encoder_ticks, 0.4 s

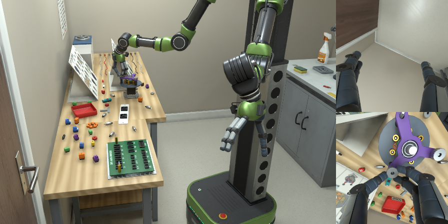R joints 41 21 72 -13 -59 -158, 498 -607 954, -3 6 -100, -50 87 6, 13, tips 0 -17 145, 12 18 146, -12 9 146. L joints 41 36 77 -30 -114 -46, 532 685 1138, 33 34 -88, -94 6 -33, 126, tips 0 75 145, 12 -74 147, -12 -74 147. Torso joints 797. Base. Camera 1102 1327 1654, -40 -81 -43, -90 44 1
2517,2287,2866,1903,1381,254,13,0,-17,145,12,18,146,-12,9,146,2515,2463,2919,1707,753,1524,126,0,75,145,12,-74,147,-12,-74,147,797,0,0,2048

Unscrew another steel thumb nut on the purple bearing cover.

2518,2286,2867,1903,1381,254,17,0,-19,145,12,20,146,-12,11,147,2515,2462,2921,1707,752,1523,126,0,75,145,12,-74,147,-12,-74,147,797,0,0,2048
